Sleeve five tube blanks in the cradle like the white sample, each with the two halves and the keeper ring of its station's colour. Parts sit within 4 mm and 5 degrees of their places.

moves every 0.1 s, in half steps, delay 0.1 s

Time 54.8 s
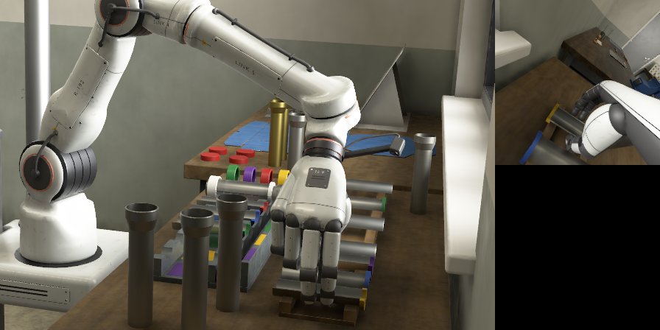C513 R532619544499600503478502403043t521535677i534599678m509598678r486557594l470556584e448521624

Ri500496500m500496500
Ri500496500m500496500
Ri500496500m500496500
Ri500496500m501500500
Rt500504500i499500500m500499500
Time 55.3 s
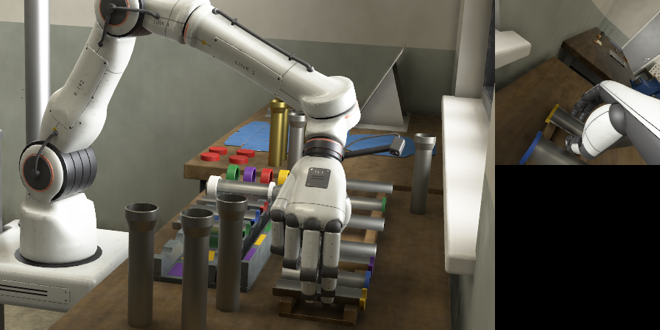C513 R531619544499600503478502403039t521533677i534593678m509594678r486557594l470556584e448521624

Rt501510498i499498499m500497499r500500498l500500498
Rt501515497i499495499m500494498r500500496l501500496
Rt501515496i499493498m500493497r500500496
Rt501515497i499492498m500492497r500500496l501501496
Rt501514497r500500496l501501496
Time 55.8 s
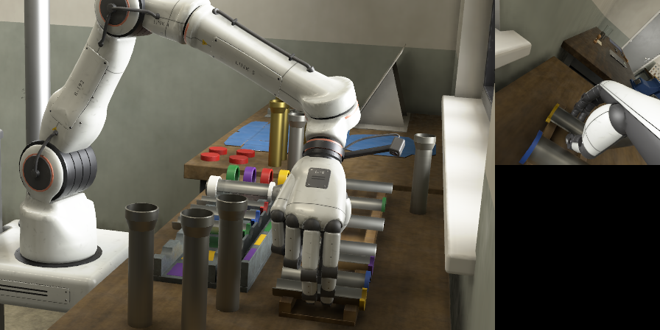C513 R531619544499600503478502403036t521536676i533593678m509593677r486557589l470556580e448521624

Rr500501496
R498496501r500501496l500501497
Rr500501496l500501497
hold
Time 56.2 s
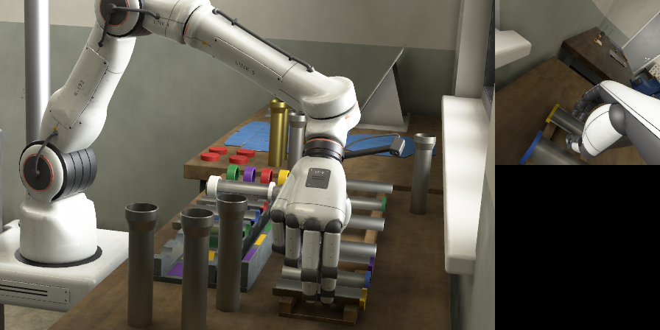C513 R531619544499600503478502403036t521536676i533593678m509593677r486558584l470558575e448521624

R498496501r499501497l500501497
hold
Rr499502498l499501498
R498496501
